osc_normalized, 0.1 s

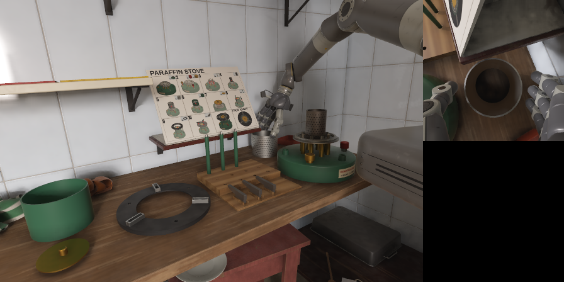R 781 98 115, 0 45 -89, 100 0 0, 136, tips 0 -81 176, 30 78 178, 0 78 178, -30 78 178. Base. Camera -228 487 355, 96 -12 -25, -14 -99 -6

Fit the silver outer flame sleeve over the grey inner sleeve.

[0.000, 0.006, -0.018, 0.000, 0.000, 0.000, -0.78, 0.000, 0.000, 0.000, 0.000, 0.000, 0.000, 0.000, 0.000, 0.000, 0.000, 0.000, 0.000, 0.000, 0.000, 0.000]
